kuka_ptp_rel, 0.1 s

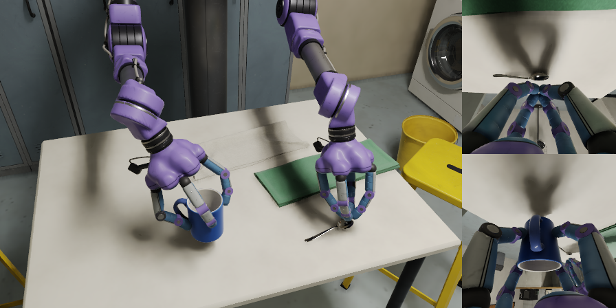R joints 38 8 62 60 -98 -68, 776 -239 112, 33 38 -87, -14 93 35, 75, tips 0 -46 178, 49 0 178, 0 49 178, -47 0 177. L joints 49 -13 35 4 -70 -10, 838 100 56, 44 2 -90, -67 67 -31, 4, tips 0 12 178, 12 1 179, 2 -11 179, -11 -1 179. Camera 1371 -391 769, -73 26 -63, 33 94 1

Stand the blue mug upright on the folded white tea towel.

R: PTP_REL {A1 -3.08, A2 -0.29, A3 4.91, A4 1.58, A5 -2.82, A6 0.95}
R: GRIP(60.3)
L: PTP_REL {A1 -0.11, A2 -0.02, A3 0.21, A4 0.02, A5 -0.11, A6 0.01}
L: GRIP(0.0)
